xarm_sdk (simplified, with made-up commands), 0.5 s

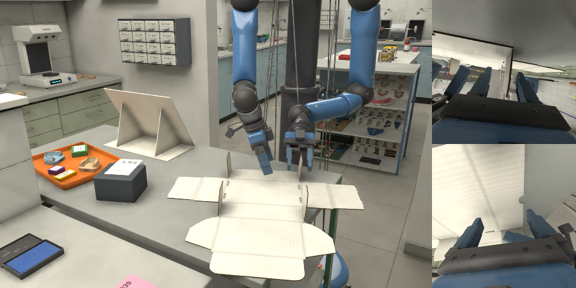R 487 -50 48, -4 33 -94, -99 -12 0, 94. L 473 49 46, 86 10 -50, -12 99 -1, 53. Base. Camera 1576 103 526, -90 -27 -35, -28 96 -2
right.set_servo_cartesian([486.9, -49.9, 47.9, -180.0, 19.6, -82.9])
right.set_gripper_position(849)
left.set_servo_cartesian([473.5, 48.8, 46.1, -179.4, 60.1, -172.4])
left.set_gripper_position(479)
base.move(0.0, 0.0, 0.0)

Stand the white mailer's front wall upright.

right.set_servo_cartesian([487.3, -49.8, 46.9, -180.0, 19.6, -82.9])
left.set_servo_cartesian([474.3, 49.6, 46.7, -179.9, 59.6, -172.5])
left.set_gripper_position(2)
